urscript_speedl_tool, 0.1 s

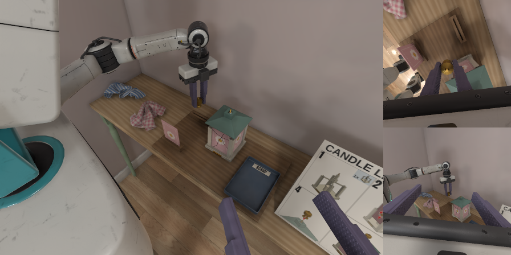R 100 253 95, -17 7 98, 96 23 15, 128. L 9 510 604, 0 100 0, 86 0 52, 29. Base. Camera 1519, -3 74 68, 100 4 0

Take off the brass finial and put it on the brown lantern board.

speedl(in_tool([0.000, 0.000, 0.000, 0.00, 0.00, 0.00]), a=5) # right
rq_move(0) # right
speedl(in_tool([0.078, -0.065, 0.157, -0.01, 0.00, 0.67]), a=5) # left
rq_move(209) # left
set_base([0.000, 0.000, 0.00])
